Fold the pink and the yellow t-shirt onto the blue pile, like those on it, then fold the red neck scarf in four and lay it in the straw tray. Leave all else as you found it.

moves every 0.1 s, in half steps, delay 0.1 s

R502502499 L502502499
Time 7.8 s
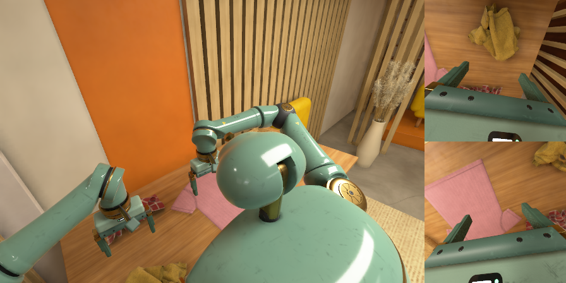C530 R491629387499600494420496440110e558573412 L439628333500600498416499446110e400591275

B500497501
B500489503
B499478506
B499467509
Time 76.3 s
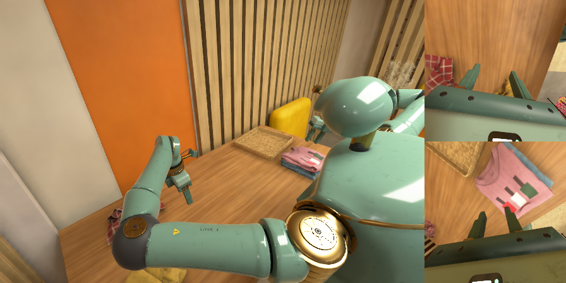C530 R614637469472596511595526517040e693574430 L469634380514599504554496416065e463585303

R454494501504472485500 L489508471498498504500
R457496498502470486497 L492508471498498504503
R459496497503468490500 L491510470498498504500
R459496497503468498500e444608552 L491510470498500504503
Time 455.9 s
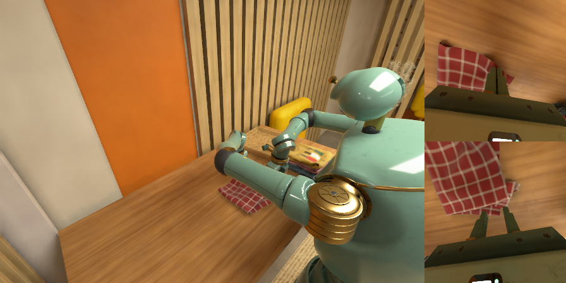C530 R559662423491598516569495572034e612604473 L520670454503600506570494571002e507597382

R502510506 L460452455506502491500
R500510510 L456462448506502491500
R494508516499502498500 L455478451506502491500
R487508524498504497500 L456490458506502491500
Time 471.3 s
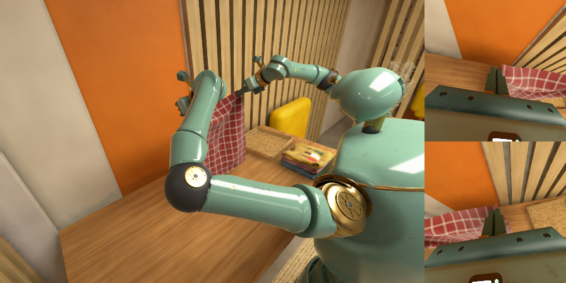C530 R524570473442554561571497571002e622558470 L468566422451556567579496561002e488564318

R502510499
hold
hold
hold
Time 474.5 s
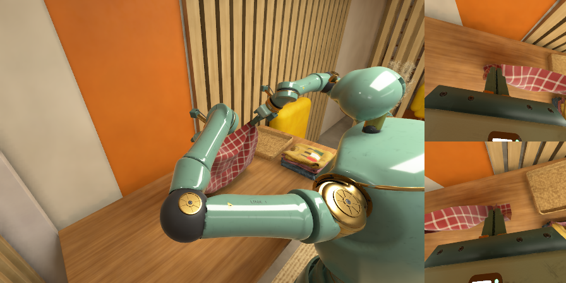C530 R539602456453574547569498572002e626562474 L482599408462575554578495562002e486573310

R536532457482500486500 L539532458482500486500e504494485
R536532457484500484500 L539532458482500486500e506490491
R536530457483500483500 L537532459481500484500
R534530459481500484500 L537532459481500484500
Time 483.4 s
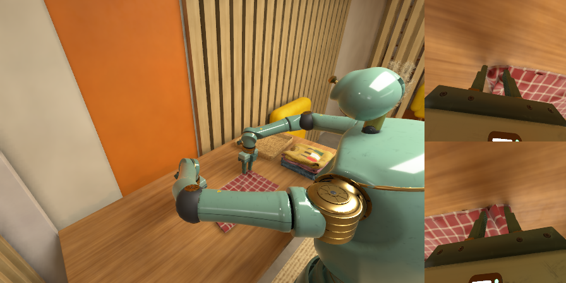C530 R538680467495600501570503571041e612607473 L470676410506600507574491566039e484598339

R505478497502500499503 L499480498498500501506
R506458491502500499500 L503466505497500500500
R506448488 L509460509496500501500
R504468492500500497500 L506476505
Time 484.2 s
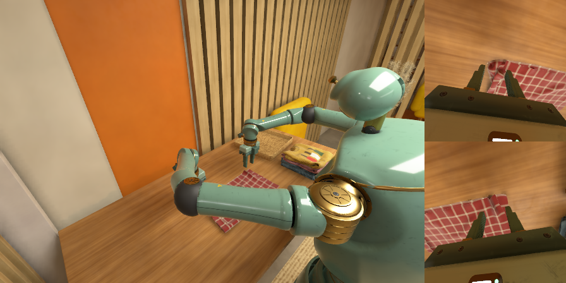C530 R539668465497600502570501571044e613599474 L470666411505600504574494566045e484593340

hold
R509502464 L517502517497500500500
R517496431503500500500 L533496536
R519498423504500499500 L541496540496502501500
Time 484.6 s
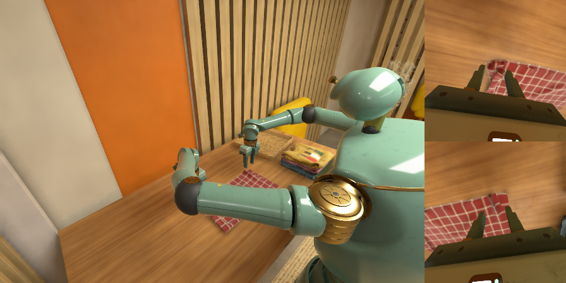C530 R540668462497600502570501571044e613599475 L472666413505600503574494566045e484592342

R517502424503500498500 L540500535494500499500
R511504426502500496500 L535504536494500499500
R508506428502500496500 L535506536494500499500
R505508430503500498500 L537508535494500499500
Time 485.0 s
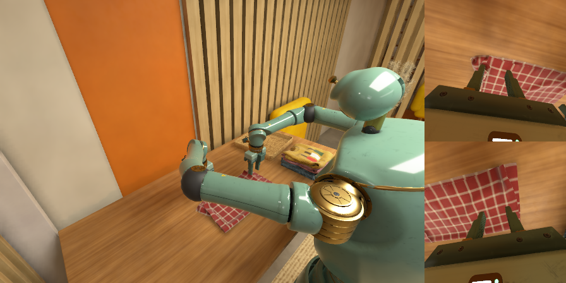C530 R543666444498600506570497571044e610598473 L481664423506600499575497566045e488591354

R499508430 L539510534494500499500
R493512434 L539512531
R488516435 L541514530499500498500
R487520436 L539518531498500497500
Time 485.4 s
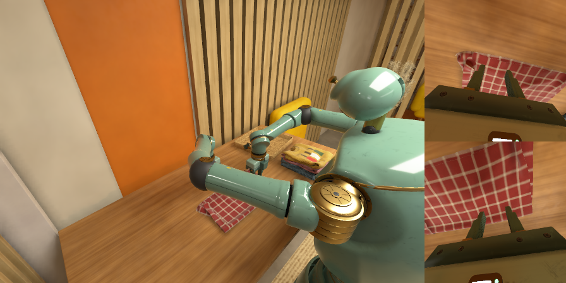C530 R543666429499600507570496571044e602599468 L490664430506600496575498566045e492592363

R484524440 L535524532
R478530442500500500500 L535532532497500500500
R475534444 L535534529497500500500
R473538445 L534538527499500498500
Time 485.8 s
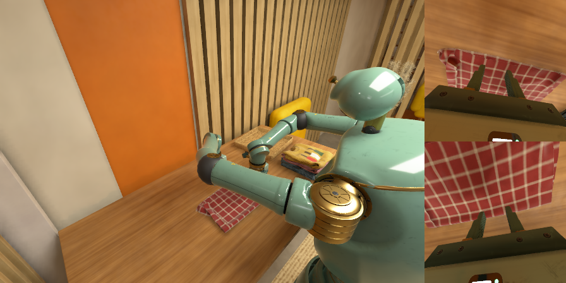C530 R539669417499600507570495571044e596602462 L497667436508599493575499567045e497595370

R474538450 L530536525499500498500
R484528470 L519526513
hold
R500510497
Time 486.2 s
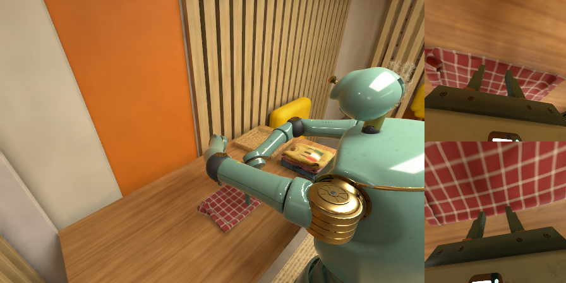C530 R534675407500600507570495571044e589606454 L503673441509599492575499567045e502599376

hold
L495508496
R503512498 L473498475503502500500
R505516494 L451488451504502502500
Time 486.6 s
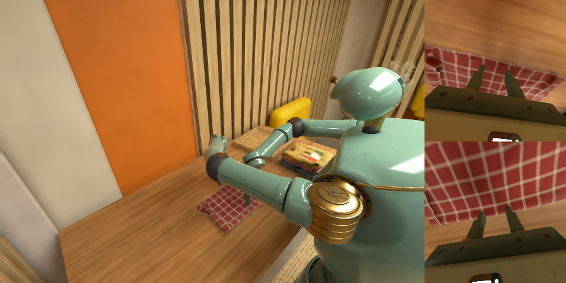C530 R534675407499600507570496571044e589606453 L502673441509599492575499567045e501598376

R503518490499500498500 L447486442505500504500
R503518493 L451488441505500504500
R504518495 L455492444504500502500
R502518496 L461498445502500503505
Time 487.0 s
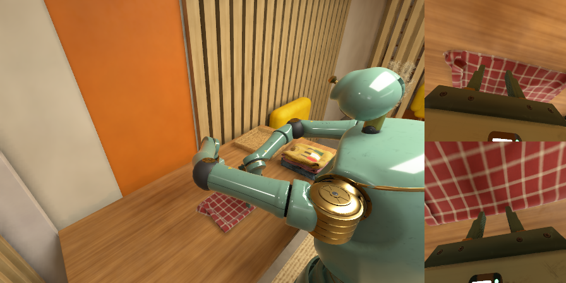C530 R535677406500600506570495571044e589607453 L491668430506600496575498566045e492594362

R502518496500498500500 L468502442502502506500
R502518496 L477508433502500506505
R502518499 L489512422502500506500
R502518499 L500512417502500506505
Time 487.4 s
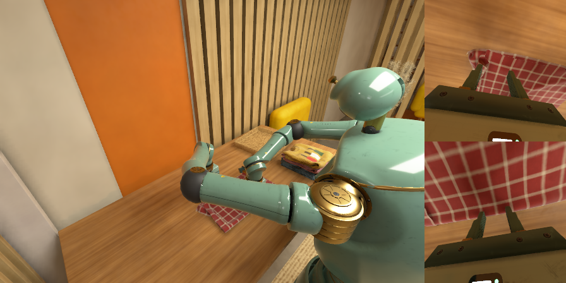C530 R535679405500600506569496572044e589609452 L484667414502600499575499566055e484591342

R500518497 L512510423501500504500
R499518498 L522510431501500504500
R500516500 L531514444
R500516500 L537518452497500502500
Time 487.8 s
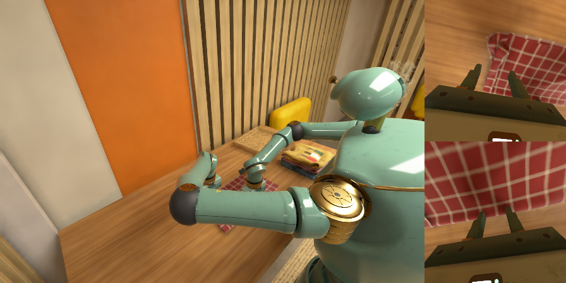C530 R535681405500600506570495572044e589610452 L487667398498600501576501566060e482591327

R500516500 L539524455497500502500
R502516499 L540528457497500502500
R500516497 L542532456e501506480
R502516499 L542534458498500501500e501504484
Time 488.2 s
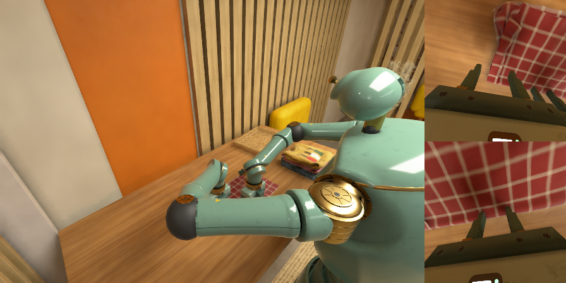C530 R535682405500600506570496572044e589611452 L494670389496600499575504565060e482592323

R502514499 L526524474498500501500e501504494
L509514491
hold
hold
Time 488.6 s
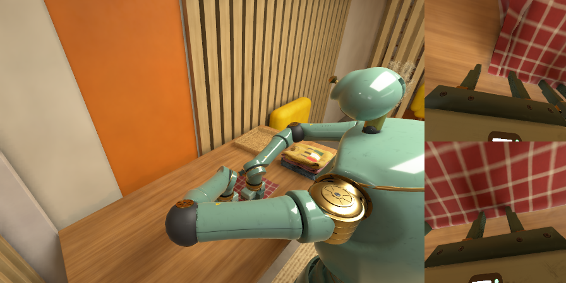C530 R535683405500600506570496572044e589611451 L500673383495600498575505565060e482592321

hold
R501514502 L502516496
R502516503 L503522490
L502524489
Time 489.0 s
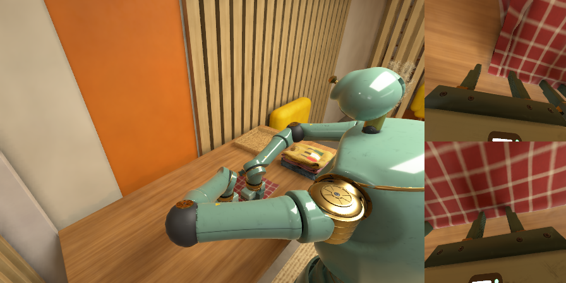C530 R535683405500600506569496572044e589611452 L500675382495600498575505565060e482593320

L500526493
L498528494
L498528494
L495520493500498500500
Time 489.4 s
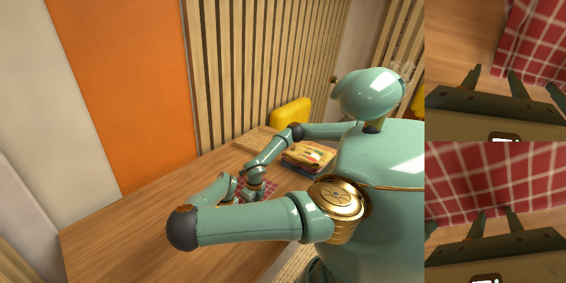C530 R535683405500600506569496572044e589611452 L500679381495600498575505565060e482595319

L491510491
L488508486
L484510484
L481508484
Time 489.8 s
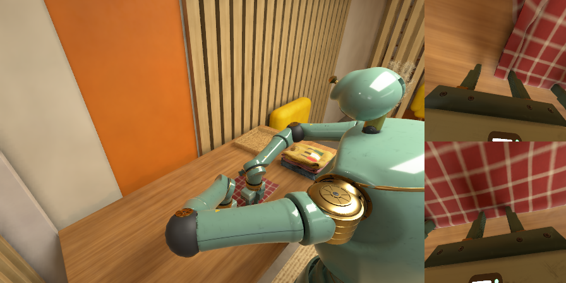C530 R535683405500600506569496572044e589611452 L498679378495600498575505566060e483595317

L480508482
L480510482
L481510484
R502518503 L484510484
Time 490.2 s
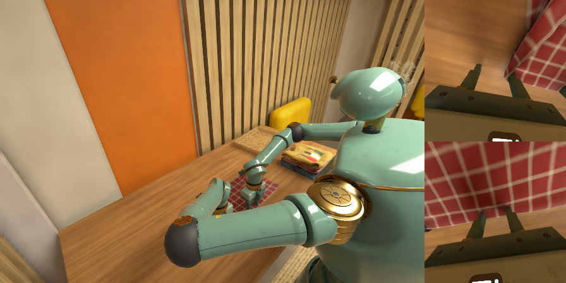C530 R535683405500600506569496572044e589611452 L493679374495600498575505566060e484595310

L485510486
L484510484
L483510483
L483510483
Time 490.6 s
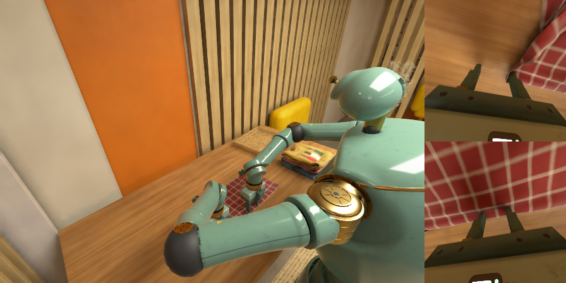C530 R535683405500600506569496572044e589611452 L489679371495600498575505566060e484595306

L482508486
L484508487
L485510486
L491510491
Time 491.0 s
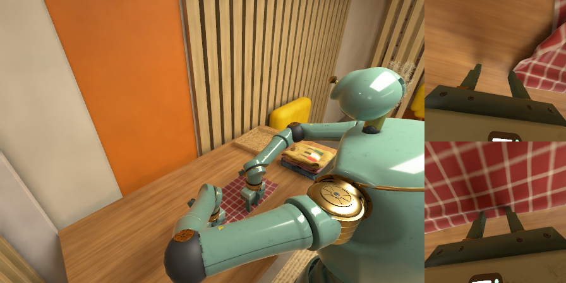C530 R535683405500600506569496572044e589611452 L486679367495600498575505566060e485595302

hold
hold
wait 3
L500510503
hold
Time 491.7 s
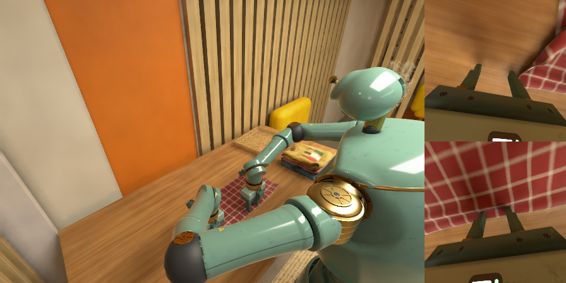C530 R535683405500600506569496572044e589611452 L485679367495600498575505566060e486595302

hold
hold
L501486502
L501462504
